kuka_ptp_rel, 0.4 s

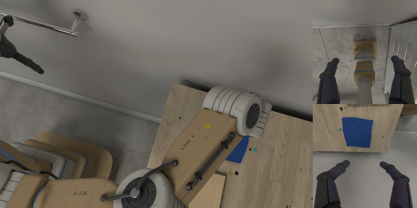R joints -15 123 0 70 -63 38 0, 364 -655 1166, 30 0 -95, 2 100 0, 75, tips 0 -46 146, 0 46 147. L joints 113 -14 -97 75 -84 25 -91, 347 -18 1099, 0 0 -100, 0 -100 0, 126, tips 0 75 146, 0 -74 147. Torso joints 588. Camera 120 -527 1905, 27 8 -96, 29 -96 0

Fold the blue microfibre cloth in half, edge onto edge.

R: PTP_REL {A1 -8.81, A2 -1.85, A3 -3.06, A4 -17.93, A5 9.05, A6 10.47, A7 -6.93}
R: GRIP(48.7)
R: SET_thumb({thumb_x 0.0, thumb_y 12.6, thumb_z 0.2})
R: SET_index({index_x 0.0, index_y -10.5, index_z 0.1})
L: PTP_REL {A1 -0.01, A2 0.05, A3 0.01, A4 0.06, A5 0.00, A6 -0.02, A7 0.00}
